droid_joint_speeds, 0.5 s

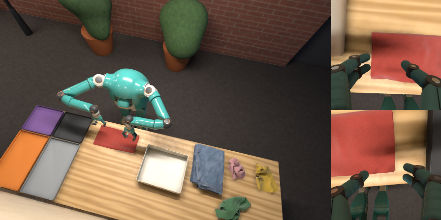R joints 83 69 -65 137 -101 87 0, 358 -171 916, 14 1 -99, -6 -100 -2, 67, tips 0 -42 145, 12 41 147, -12 41 147. L joints 86 61 -62 129 -107 91 -5, 428 139 947, 30 0 -95, 0 -100 0, 59, tips 0 38 146, 12 -38 147, -12 -38 147. Torso joints 456. Base. Camera 920 493 2483, -48 -6 -87, -22 97 5

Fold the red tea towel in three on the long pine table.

[0.01, -0.07, 0.02, -0.03, -0.05, 0.06, 0.40, 0.47, 0.000, 0.000, 0.000, 0.000, 0.000, 0.000, 0.000, 0.000, 0.000, 0.00, 0.00, 0.00, 0.00, 0.00, 0.00, 0.00, 0.53, 0.000, 0.000, 0.000, 0.000, 0.000, 0.000, 0.000, 0.000, 0.000, 0.000, 0.000, 0.000, 0.000]
